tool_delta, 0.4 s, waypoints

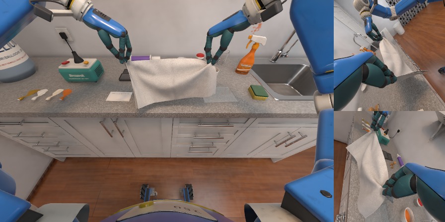R 161 178 396, -1 100 0, -74 -1 67, 0, tips 15 42 125, 22 53 126, 5 52 126. L -156 176 395, 5 100 4, -99 5 -11, 0, tips 12 -46 123, 21 -43 123, 4 -52 128. Base. Head 0 49. Camera 1325, 0 75 66, 100 0 0

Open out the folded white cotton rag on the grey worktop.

R500500500500499500500t504532485i497479490m500490494 L501504499492502530500t507474487i497514493m500515492 B500500500 E498501
